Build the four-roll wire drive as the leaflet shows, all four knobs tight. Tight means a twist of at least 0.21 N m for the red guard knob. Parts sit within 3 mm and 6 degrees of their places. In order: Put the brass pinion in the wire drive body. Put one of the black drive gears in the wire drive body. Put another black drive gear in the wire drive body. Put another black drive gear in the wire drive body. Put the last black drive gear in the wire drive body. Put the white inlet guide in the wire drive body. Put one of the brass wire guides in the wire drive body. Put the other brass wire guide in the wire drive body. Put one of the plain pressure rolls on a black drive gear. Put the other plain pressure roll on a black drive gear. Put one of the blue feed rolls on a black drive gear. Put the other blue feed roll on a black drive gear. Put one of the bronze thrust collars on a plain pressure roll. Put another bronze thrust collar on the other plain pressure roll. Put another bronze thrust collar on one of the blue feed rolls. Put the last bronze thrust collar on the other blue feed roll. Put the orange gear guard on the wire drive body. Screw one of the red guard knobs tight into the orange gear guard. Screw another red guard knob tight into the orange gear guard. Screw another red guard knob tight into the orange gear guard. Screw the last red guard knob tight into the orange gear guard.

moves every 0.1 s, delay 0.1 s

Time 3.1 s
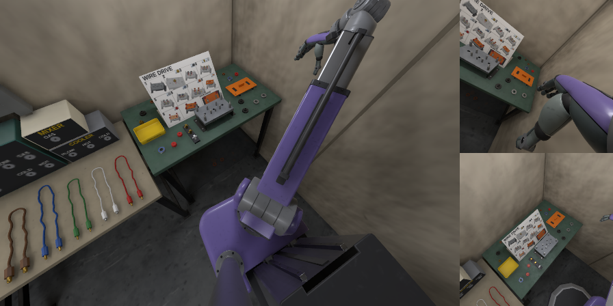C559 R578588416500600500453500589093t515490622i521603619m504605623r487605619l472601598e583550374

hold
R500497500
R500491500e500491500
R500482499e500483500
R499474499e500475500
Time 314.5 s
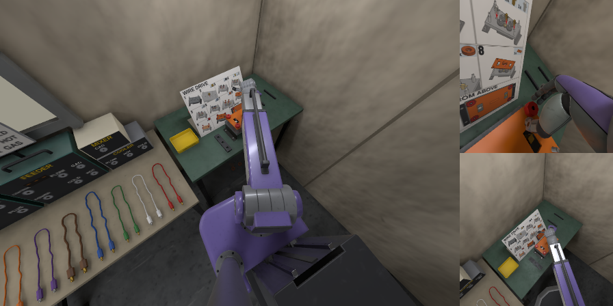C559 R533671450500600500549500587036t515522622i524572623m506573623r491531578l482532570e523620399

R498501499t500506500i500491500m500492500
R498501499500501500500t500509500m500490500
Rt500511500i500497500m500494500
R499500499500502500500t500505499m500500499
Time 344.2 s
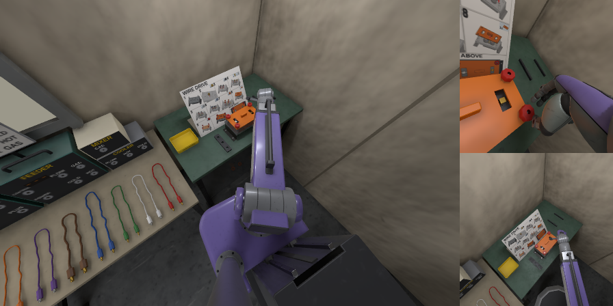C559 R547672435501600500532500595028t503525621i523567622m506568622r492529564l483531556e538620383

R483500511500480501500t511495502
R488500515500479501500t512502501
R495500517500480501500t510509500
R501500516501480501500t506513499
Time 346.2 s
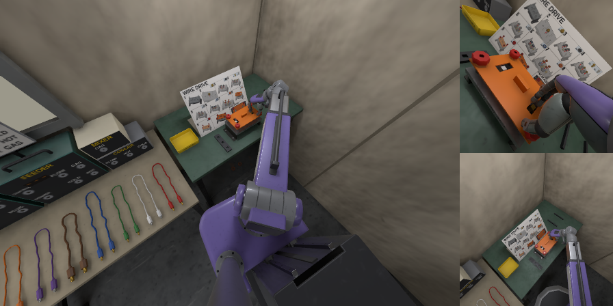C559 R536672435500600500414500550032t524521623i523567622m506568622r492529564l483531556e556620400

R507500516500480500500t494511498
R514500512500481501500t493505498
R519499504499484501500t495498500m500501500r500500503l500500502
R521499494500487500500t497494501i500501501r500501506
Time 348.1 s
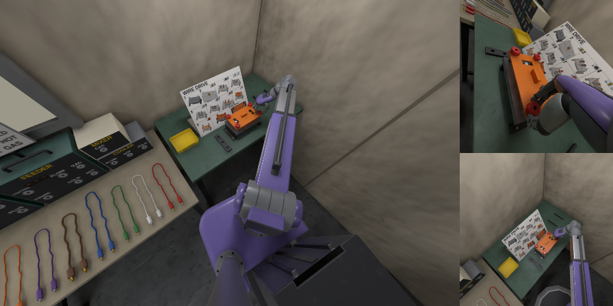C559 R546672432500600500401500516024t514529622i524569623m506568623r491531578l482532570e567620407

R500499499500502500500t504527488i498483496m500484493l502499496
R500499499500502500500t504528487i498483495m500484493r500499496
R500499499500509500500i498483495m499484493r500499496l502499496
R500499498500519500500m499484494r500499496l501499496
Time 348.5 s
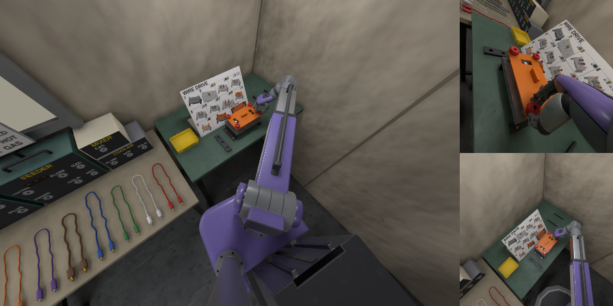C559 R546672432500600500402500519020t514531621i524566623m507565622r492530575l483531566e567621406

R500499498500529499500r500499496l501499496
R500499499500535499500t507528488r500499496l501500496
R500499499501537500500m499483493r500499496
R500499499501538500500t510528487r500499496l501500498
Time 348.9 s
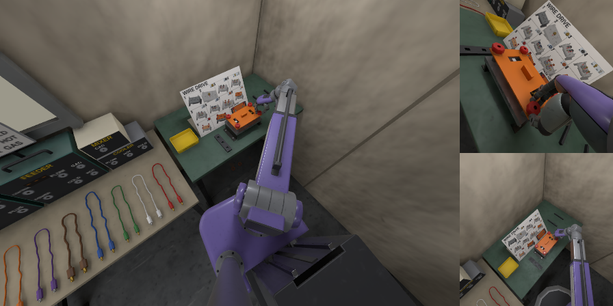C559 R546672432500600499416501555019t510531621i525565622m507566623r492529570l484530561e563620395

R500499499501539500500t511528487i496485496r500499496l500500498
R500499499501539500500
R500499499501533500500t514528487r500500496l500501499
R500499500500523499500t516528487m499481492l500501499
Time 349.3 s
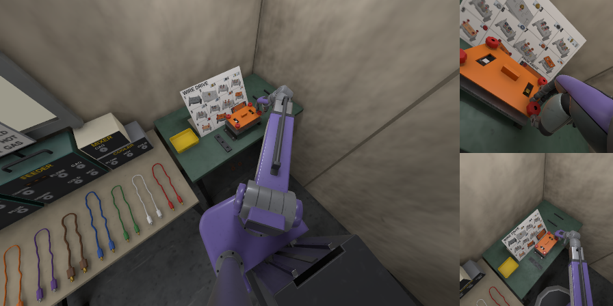C559 R546672432499600500454499589018t506532620i525564622m506567623r492528567l483530558e555620384

R501499500500516499500t519528487
R501499500500514499500
R501499499500514500500t520529486r500501498
R501499499500514500500t521528487
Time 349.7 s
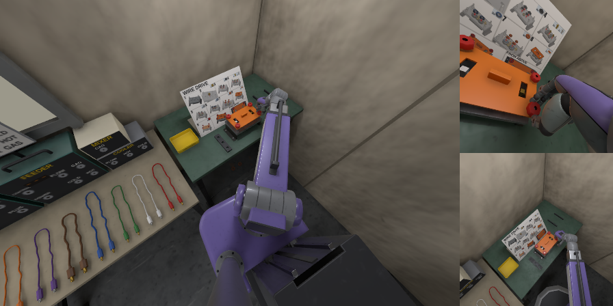C559 R546672432500600500474500597018t506532620i525564623m506566623r492528565l483531556e551620381

R500499499500514500500t522528487i496485496m500484493
R500499499500514499500
R500499499500514499500t522527487i495484495m500485493
R500499499500514499500t516526488i495485495
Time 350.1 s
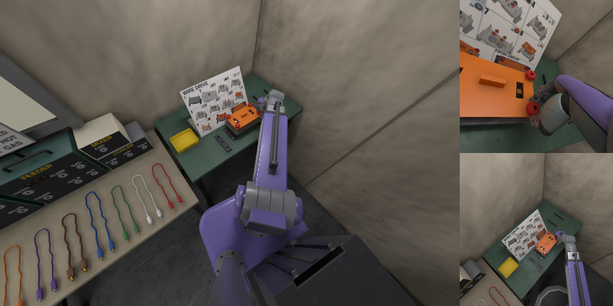C559 R546672432500600500491500600019t514531621i526564623m506566623r492529564l483531556e547620380

R501499500500514500500t514525488
R501499500500514500500t514526488i496486496
R502499500500520500500t514528486i495485495m499482492
R501499499500529500500t515530485i495484495
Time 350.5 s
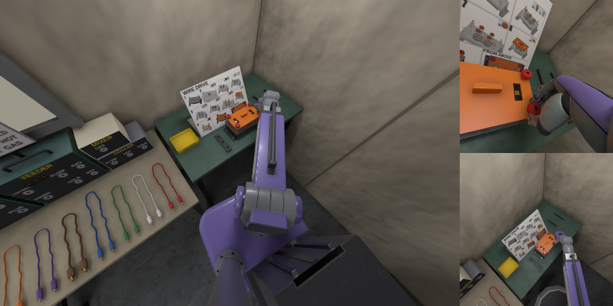C559 R546672432500600500508500600020t513530621i525564623m506567623r492529564l483531556e542620379

R501499499500531500500
R499499499500524499500m500484493
R501499499500517499500t509529486
R502499498500515500500t504527487i498484495m500482492
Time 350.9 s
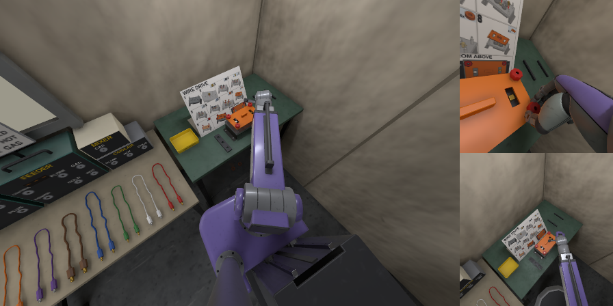C559 R546672432500600501541499591019t522532621i523564623m505566623r492529564l483531556e535620380

R502499498500514500500
R502499498499514500500
R502499498499520500500
R502500498499530500500t506528487i497486496
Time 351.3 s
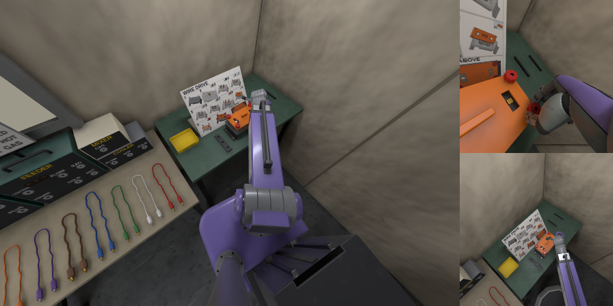C559 R545672432500600501556499583019t518531621i524563622m505568623r492529564l483531556e531620382

R503500497499537500500t503526488m500479491
R503499495499539500500t496520491m500478490
R503499494499540500500t493516493i499489497m500480493
R503499493498540500500i499490497
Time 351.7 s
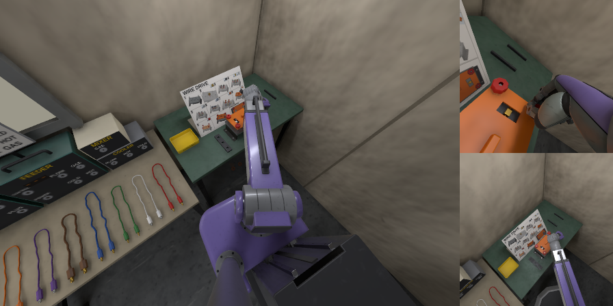C559 R545672433500600502590499543000t527548615i523557621m505567623r492529564l483531556e523620391

R502499492498540500500m500480492
R499500492498540500500t492506497m500483493
R499500492498540500500t491502500i499494499m500486495
R498501492498540501500t491498501i499497499m499488495
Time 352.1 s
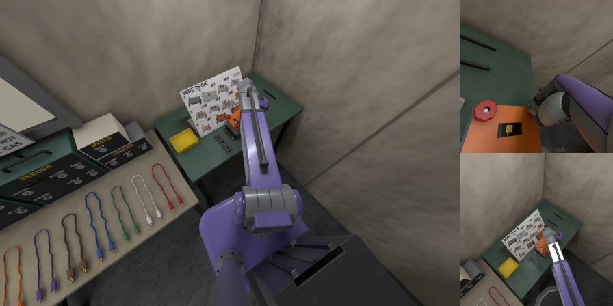C559 R546672433501600502600500493000t527550615i523557622m507565624r492529564l483531556e519620405

R497502493498540501500t490494503i499499500m499489496
R497502493498539501500t489492504i500501500m499490497
R496502493498538501500t489491504i500502500m499492497l501500501
R496503494498534502500t489491504i500501500r499501500l501500503
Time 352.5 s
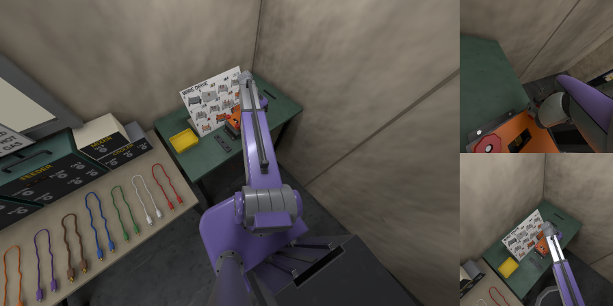C559 R546671433501600502586500450002t527545617i524559622m507566624r492529564l483531556e521620419

R495503496498525502500t488492504i500501500m499494498r499501502l501500505
R495503496498513502500t488492504i500501500r499500504l500500506
Rt489496502i500499500m499492497
Rt490498502i499498500m499491497r500500499l501500501
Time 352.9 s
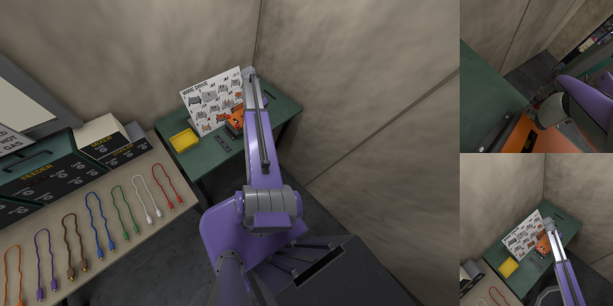C559 R547671433501600502569500427008t527541618i524560622m507567624r492529569l483531561e524620425

Rt490499501m499490497r500500496l501500499
Rt491500501r500500497
Rt490494502i500502500m500495497r500500501l500500502
R494503497t491486503i500509500m500502498r500502505l500499505
R494502497t491481504i500513501m500506499r500501506l499501507
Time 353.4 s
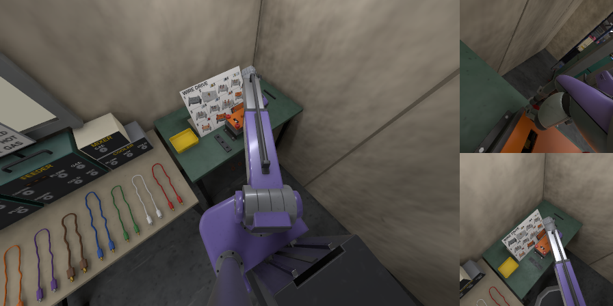C559 R547671433501600501568500427012t527540618i523566623m507568623r492530571l482530563e524620425

Rt490479504i500512500m499506499r499502505l500501505
Rt488477505l500501503
Rt488486502i500501499r500501503l500501502
R500499499t496498500r500500502l500501502
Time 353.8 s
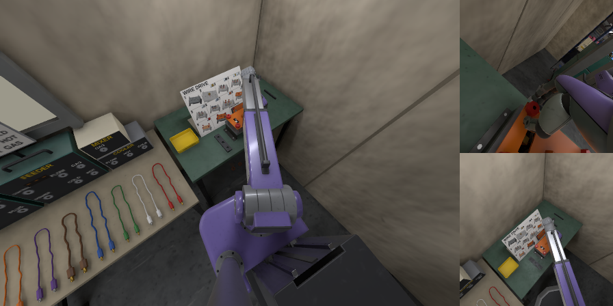C559 R546672432500600501569500427041t515518623i523574623m506574623r491532576l482531567e524620425

Rt499504499l500501502
R500499499500500500500r500500501l500501503
Rt501503500
hold
R501500500500499500500
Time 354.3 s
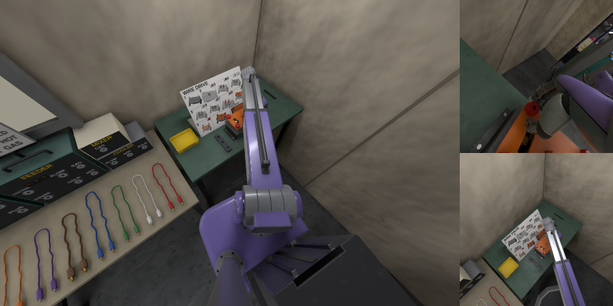C559 R546672432500600500569500427037t514522622i523573623m506574623r491532578l482532570e524620425

R501501500500497500500
R501501500500496500500
R500500499500494500500
R500500499500485500500
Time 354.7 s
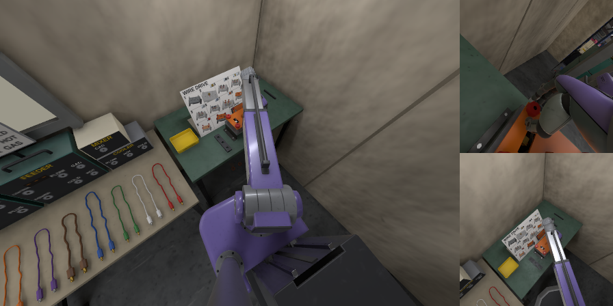C559 R546672433500600500574500432036t515522622i523573623m506574623r491532578l482532570e524620424

R500500499500473500500
R500499499500460500500
R500499498500450500500
R500499498500444500500
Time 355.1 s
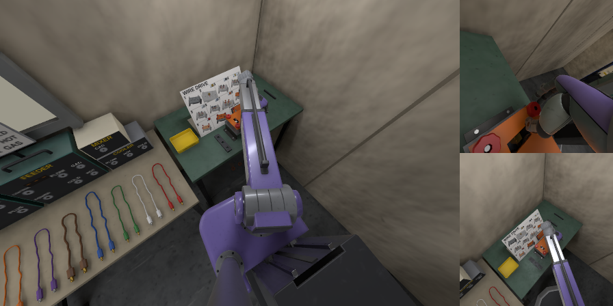C559 R546672433500600500596500472036t515522622i523573623m506574623r491532578l482532570e520620412

R500499498500442500500
R500499498501442500500
R501499498501443500500
R501500498501443500500
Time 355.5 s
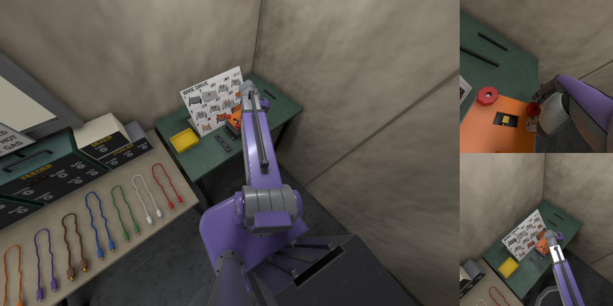C559 R546672432500600498583501555036t515522622i523573623m506574623r491532578l482532570e524620392

R501500498501442500500
R501499498502443501500
R501498499502445501500
R502498500502453501500
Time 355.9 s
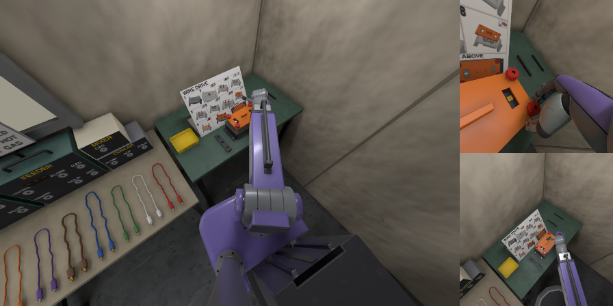C559 R546672432501600499531501595036t515522622i523573623m506574623r491532578l482532570e538620380

R502498500502465501500
R501499500501481501500
hold
hold
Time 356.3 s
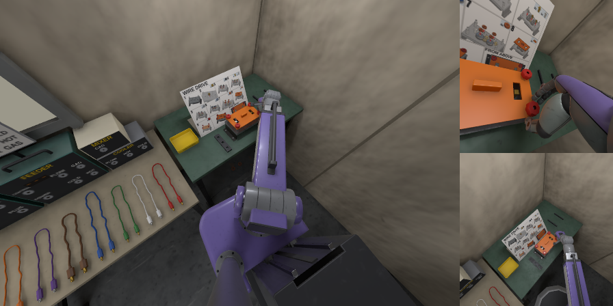C559 R546672432501600500499500600036t515522622i523573623m506574623r491532578l482532570e545620380

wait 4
R500500500
hold
hold
Ri500501500
R500499499t500504500i500497500m500497500
R500499499500501500500t500507500i500494500m500494500
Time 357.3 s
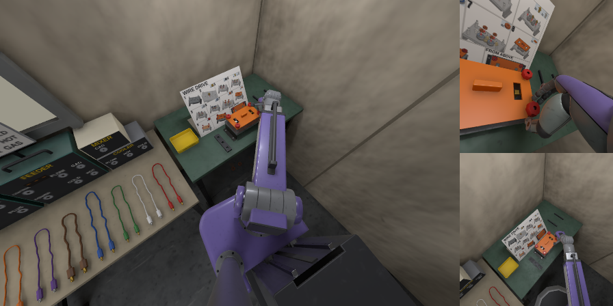C559 R546672432500600500500500600033t515524622i523572623m506572623r491532578l482532570e545620380

Rt500510500i500491500m500491500
R500500499500502500500t500510500i500490499m500490500
Rt501507498i500497499m500498499r500499499l501500500
R500500499500502500500t503518493i499492498m500493497r500499496l501499497
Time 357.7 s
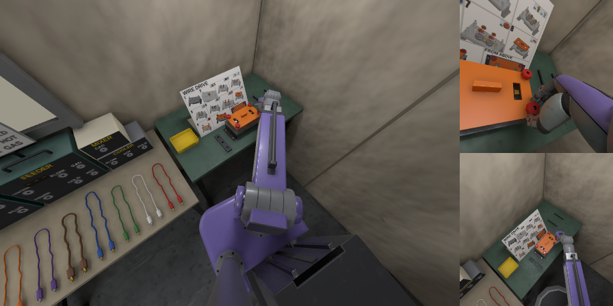C559 R546672432500600500502500600022t515529623i524567623m506566623r491532578l482532570e545620379

R500500499500502500500t504528486i498486496m500488494l502499496
R500499500500504500500t504528487i498485496m500487494r500499496
R500499500500511500500t504528487i497482496m499485494r500499496l502500496
R499499500500519500500r500499496l501499496
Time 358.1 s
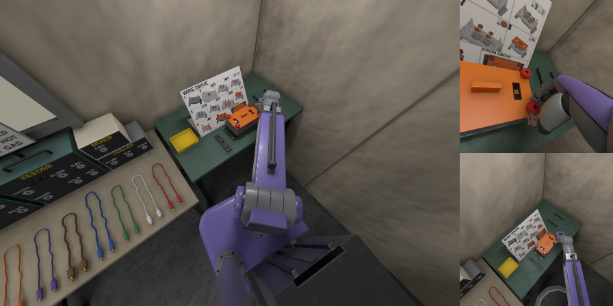C559 R546672432500600500512500599020t513531621i524566623m506566622r492530573l483531564e543620379

R500499500500526500500t506529487r500499496l501499496
R500499500500529500500r500499496l501499496
R501499500500529500500t511529486i498485495m500484493r500499496l501500497
R501499499500529499500t513529486r500499496l501500497
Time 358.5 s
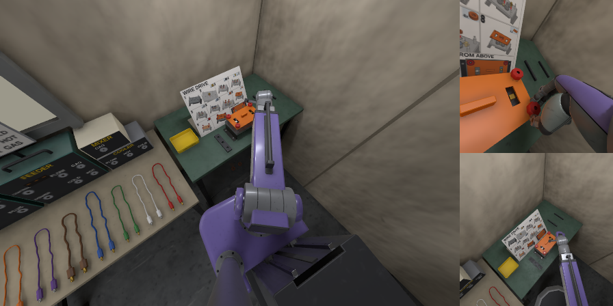C559 R546672432499600500542500591019t507532621i524564623m506567623r492529569l484530560e536620380

R501499499499523499500t516529486i497487496r500499496
R501499499499517500500
R501499499500495500500t520529486m499481492r500500497l500501499
R501499499501490500500
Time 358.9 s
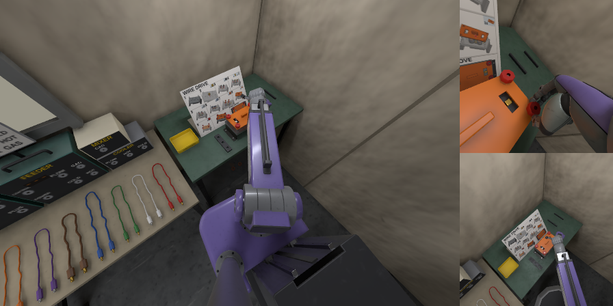C559 R546672432500600500558500581018t505532620i525564622m506567623r492528566l484530557e532620382

Rt521529486i496486496m499482493r500500497
hold
Rt520529485i495484495m499483493r500501498
Rt513519493i497490497m500490496r500500499
Rt502503499i500498499m501499499r500500501
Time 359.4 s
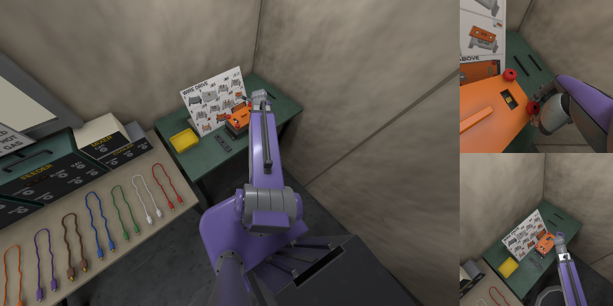C559 R546672432500600501552499585019t508531621i525565623m505566623r492529565l483531556e533620381

R500498500t499500500i501500500m501501500
R499497500i500501500
Rt501500500m500501500
Rt501500500i499501500r500500499
R500499500t502497499i500504500m500503499
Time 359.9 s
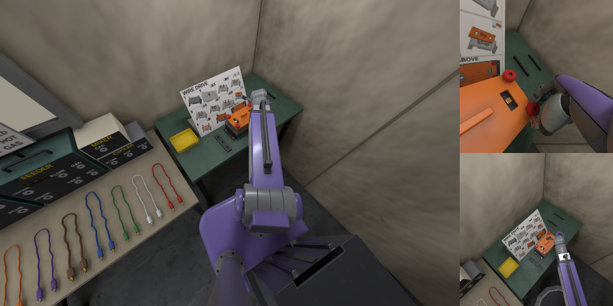C559 R546672432500600501553499585023t506530621i526567623m506569623r492528566l483531557e533620381

Rt505490499i499509500m500508499r500500503l500500502
Rt508490500m500508500l499500509
R500499499t506495501i498504500m500504500r499502508l499500506
R500489499i499499500m500499500r499502507l499501509
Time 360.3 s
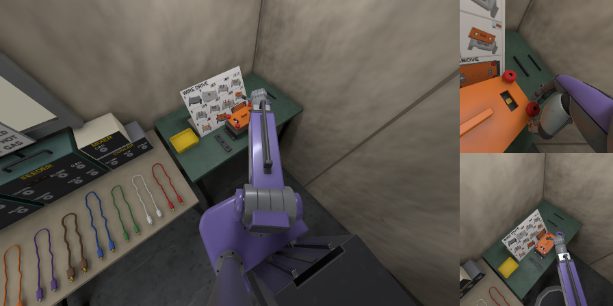C559 R546672432500600501553499585040t512520621i525575623m506576622r492528569l482531562e533620381

R500476499499500500500t501502501m500497500r499501505l500501506
R500461494r500501503l500501506
R499451489t501501500r500501503l500501502
R499455487l500501502
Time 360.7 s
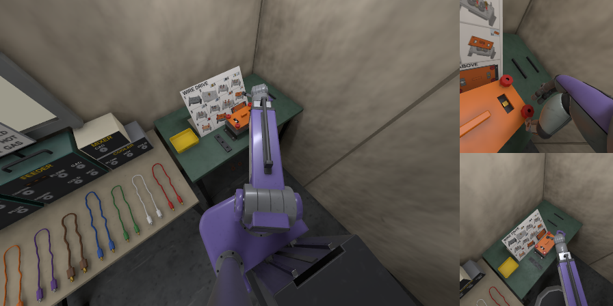C559 R545659430500600500553500585037t514522622i524574623m506574622r492531577l482532569e532609379

R499465489
R500480493
hold
hold
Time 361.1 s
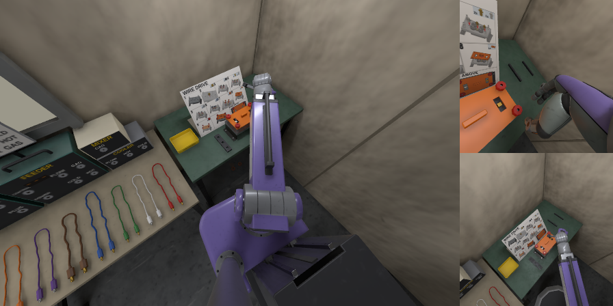C559 R545649427500600500553500585037t515522622i524574623m506574622r492531578l482532570e532602377

hold
hold
hold
hold
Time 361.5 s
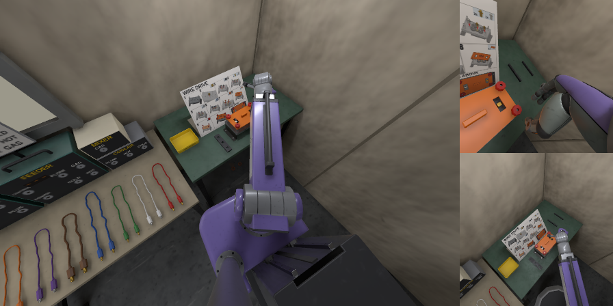C559 R545649427500600500553500585037t515522622i524574623m506574622r492531578l482532570e532602377

hold
hold
hold
hold
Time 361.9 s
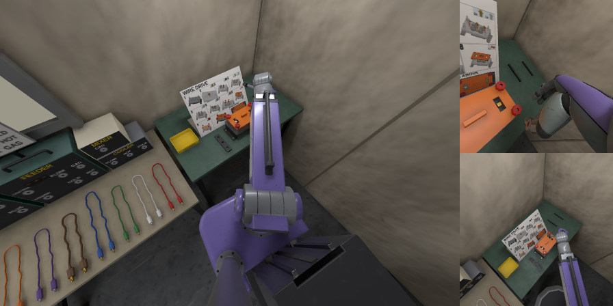C559 R545649427500600500553500585037t515522622i524574623m506574622r492531578l482532570e532602377

done
